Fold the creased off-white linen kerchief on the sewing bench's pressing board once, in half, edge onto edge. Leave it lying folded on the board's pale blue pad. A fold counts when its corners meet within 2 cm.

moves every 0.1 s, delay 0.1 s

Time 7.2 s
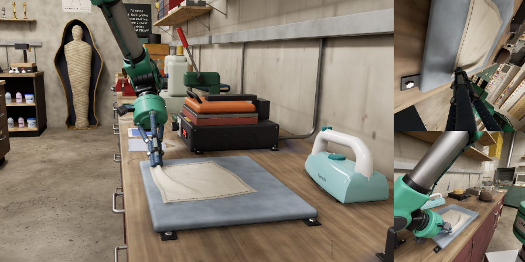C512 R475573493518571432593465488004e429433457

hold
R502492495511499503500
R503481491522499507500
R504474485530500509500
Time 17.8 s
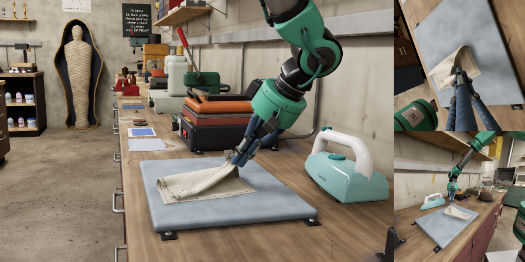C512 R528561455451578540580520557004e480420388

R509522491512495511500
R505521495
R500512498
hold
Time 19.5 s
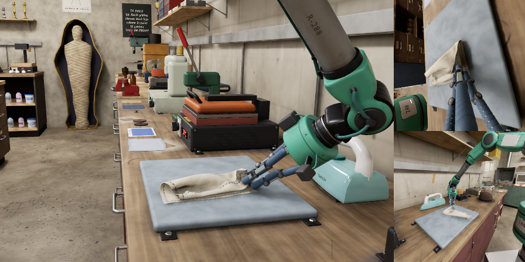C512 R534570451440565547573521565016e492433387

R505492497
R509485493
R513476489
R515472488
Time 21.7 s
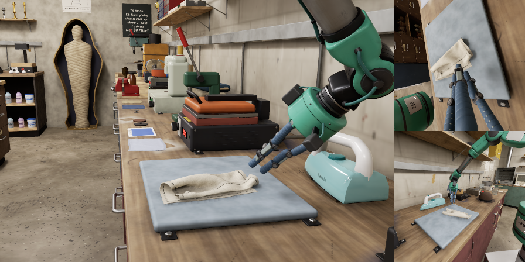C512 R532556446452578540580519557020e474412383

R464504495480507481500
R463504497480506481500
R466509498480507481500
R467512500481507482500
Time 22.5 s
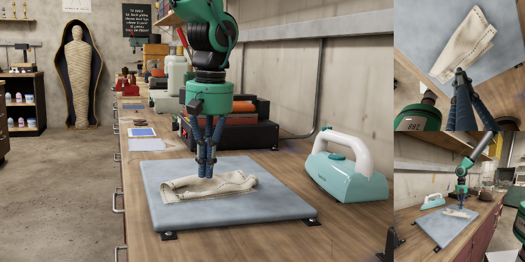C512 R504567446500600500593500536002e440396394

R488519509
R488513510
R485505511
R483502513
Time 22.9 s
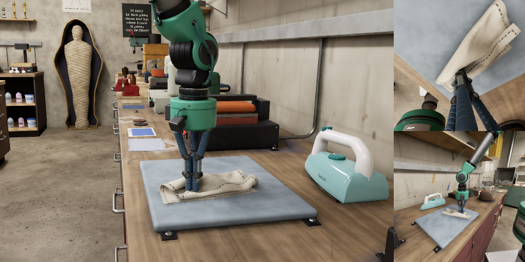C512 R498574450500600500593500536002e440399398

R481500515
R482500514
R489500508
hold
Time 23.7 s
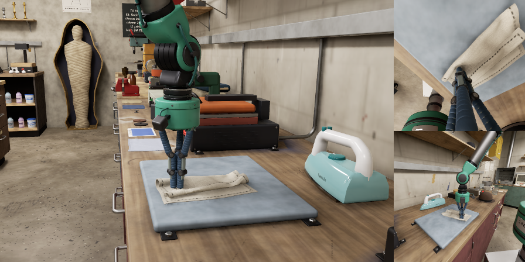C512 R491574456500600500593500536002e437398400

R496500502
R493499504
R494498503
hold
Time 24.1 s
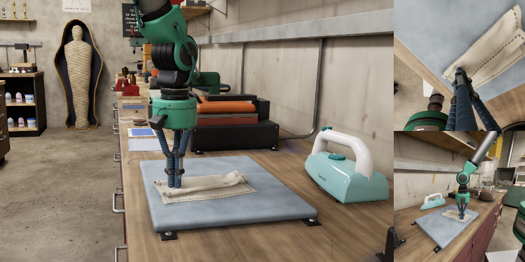C512 R489574457500600500593500536002e436398401

hold
R500498500500500500513
R500491500
R501483500500501500540
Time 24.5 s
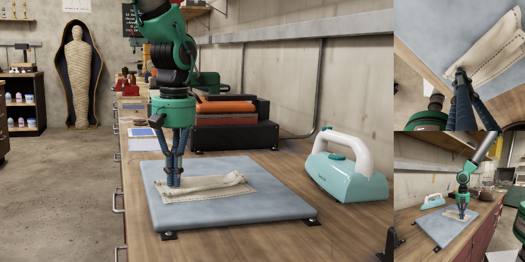C512 R489572457500600500593500536007e435397400

R506478499500504500540
R513479499500509500540
R520488498500513500540
R524500497500516500540
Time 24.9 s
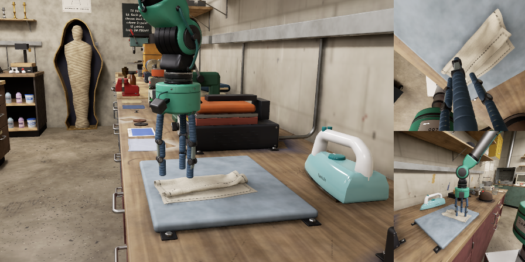C512 R493565457500600501597500525083e434394397

R528505497499518500540
R529504497500518500529
R526508497500516500500
R521513497500512500500
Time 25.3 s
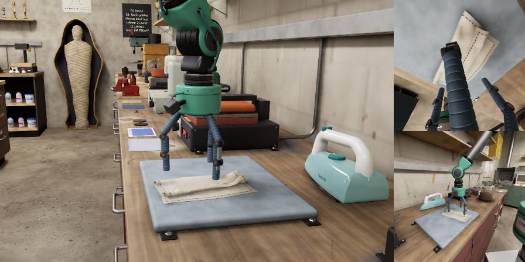C512 R505567455499600500600501499128e442398398

R512511499500507499500
hold
R500499499500500499500
hold
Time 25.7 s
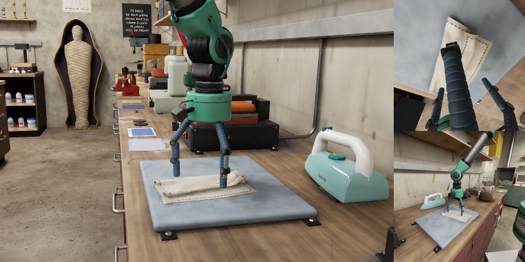C512 R508570455500600500600500493128e445400399

R500502500
R500508499
R501515498
R502516495
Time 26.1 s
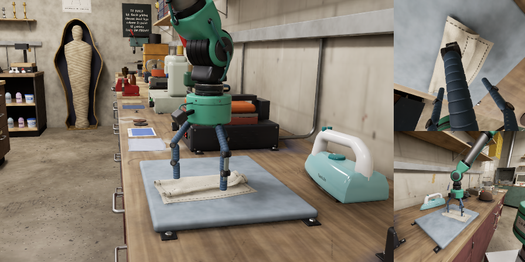C512 R508574454500600500600500493128e446402400

R502511493
R504506487
R506502480
R507500477
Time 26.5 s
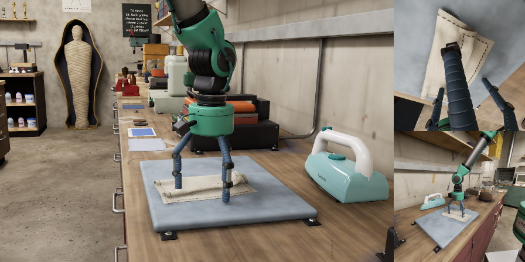C512 R510577449500600500600500494128e448403399

R508500477
R509500477
R509499475
R508499475
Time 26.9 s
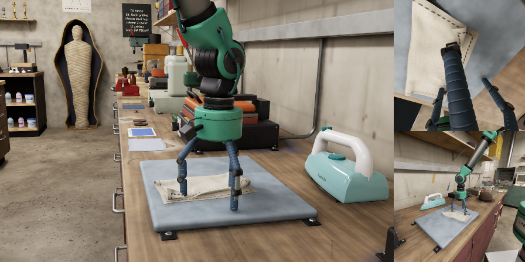C512 R514577439500600501600500493128e450402393

R507500475
R508500476
R508499477
R507493479
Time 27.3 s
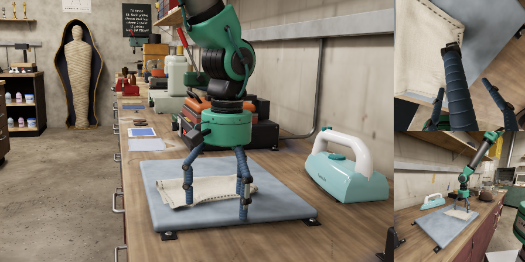C512 R517577429500600501600500493128e451401388

R506485481
R505473485
R504466488
R503462492
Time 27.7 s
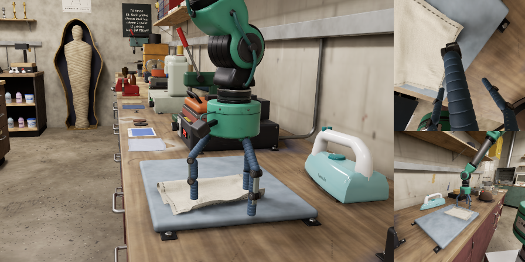C512 R519567422500600501600500494128e446395382

R501466494
R501479498
R500493499
hold
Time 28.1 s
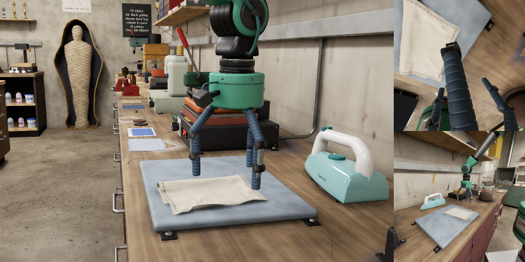C512 R519557420500600500600500493128e441391379

hold
R494507517
R488516534
R486526539
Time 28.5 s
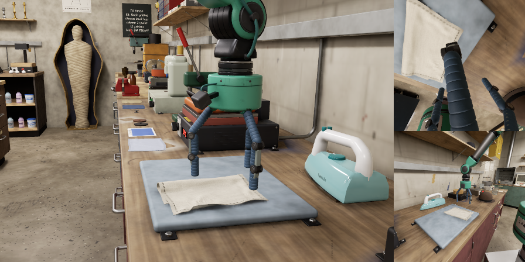C512 R516562429500600500600500493128e442393383

R488531532
R492530523
R494526515
R497520507
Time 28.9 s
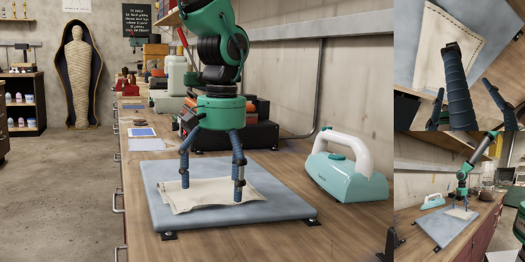C512 R513573438500600499600500493128e448399392

R498515505
R497508509
R495502514
R493499519
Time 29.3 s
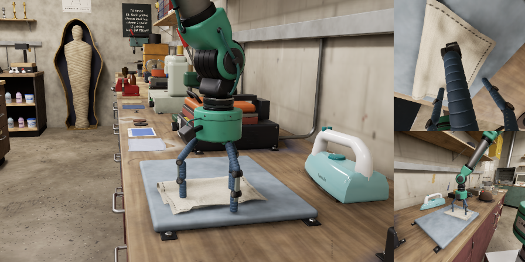C512 R512577442500600500600500493128e449402395

R492499519
R493500519
R494500517
R496500510
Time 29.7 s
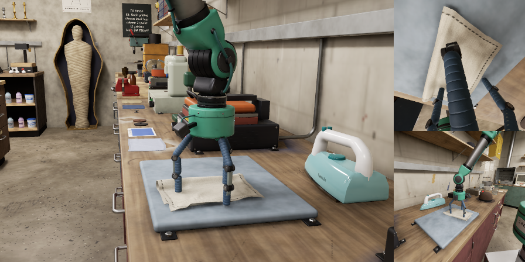C512 R509577450500600500600500493128e448403399

R498500503
R500500500
hold
R500498500
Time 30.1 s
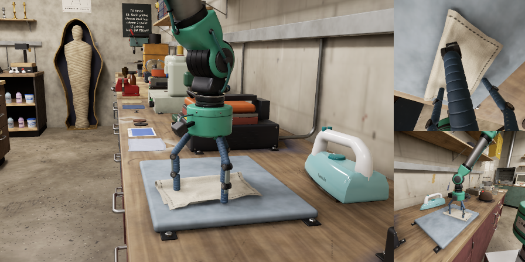C512 R509577451500600500600500493128e448403400

R500491499
R501484497
R505484487
R509490476
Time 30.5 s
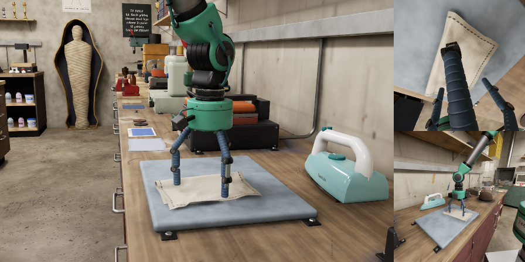C512 R509572448500600500600500494128e446400397

R510501471
R509509474
R506514485
R502514496
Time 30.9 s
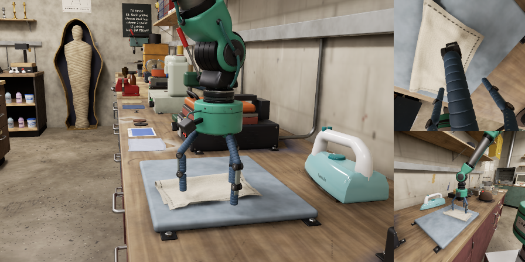C512 R513575438500600501600500493128e448400393

R497509508499502500500
R494503515500503500500
R492499519500504499500
R491500519500505500500
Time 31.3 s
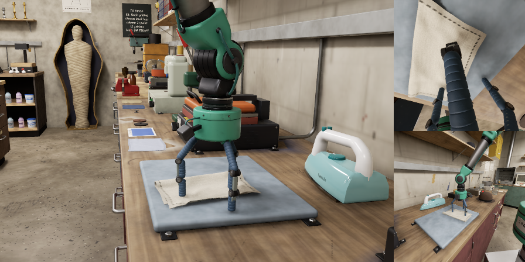C512 R511577443500600500599500490128e449402396

R492500519500505500500
R493500516500504500500
R495500510
R498500504
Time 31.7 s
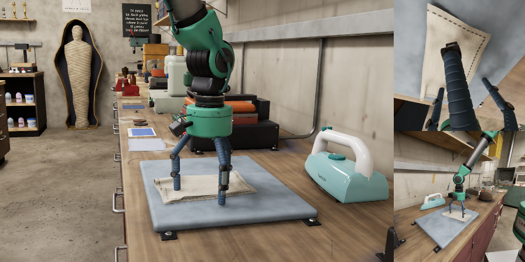C512 R508577450500600499599500484128e447403400

hold
hold
hold
R500491499
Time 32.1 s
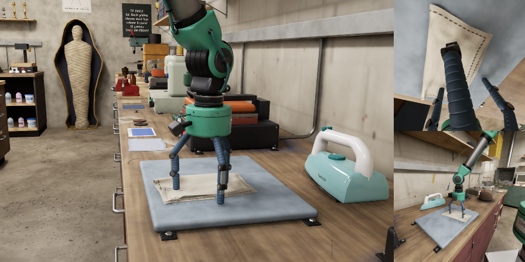C512 R508577450500600500599500484128e447403400

R500480500
R500464501
R499455503
R498448505
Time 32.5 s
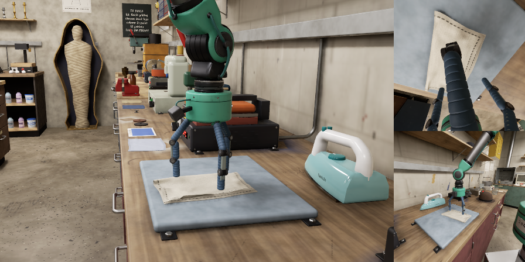C512 R508564451500600500599500484128e441396395

R497447508
R497449511
R496454511
R497464510
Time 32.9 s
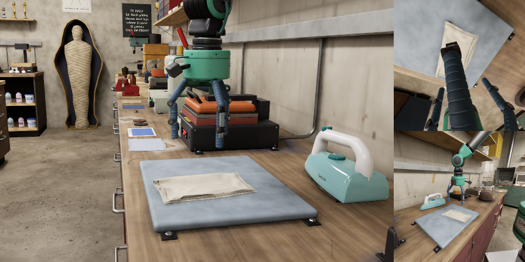C512 R507543455501600500599499484128e432388389

R497475507
R499487504
hold
hold
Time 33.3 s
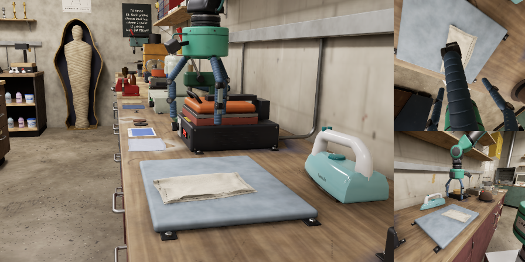C512 R506536456500600500599500484128e430386388

hold
hold
hold
hold
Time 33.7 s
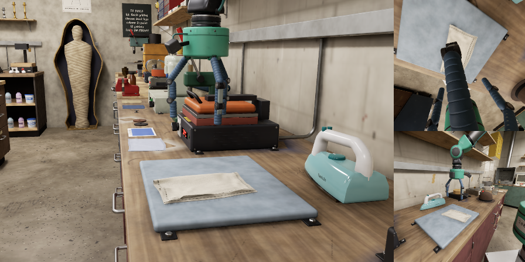C512 R506536456500600500599500484128e430386388

hold
hold
hold
hold
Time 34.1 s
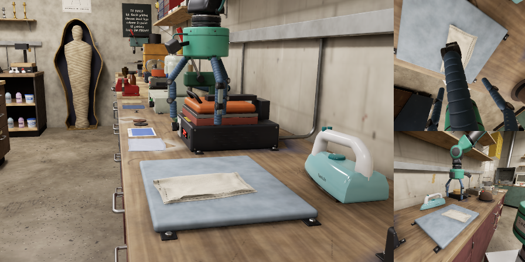C512 R506536456500600500599500484128e430386388

done
